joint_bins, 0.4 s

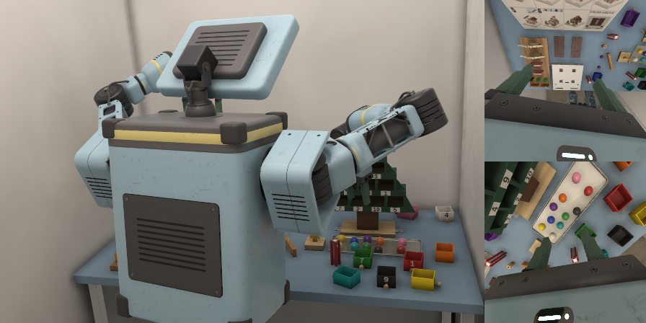R joints 117 37 -121 103 -90 69 -88, 482 -222 184, 18 -10 -98, -48 -88 0, 54. L joints 119 44 -88 81 -76 109 -140, 480 297 415, 0 0 -100, 0 -100 0, 110. Torso joints 520. Base. Camera -971 -631 765, 84 46 -28, 46 -89 -8

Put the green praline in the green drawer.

112 122 128 107 136 127 166 112 128 128 128 128 128 128 128 255 128 128 128 128
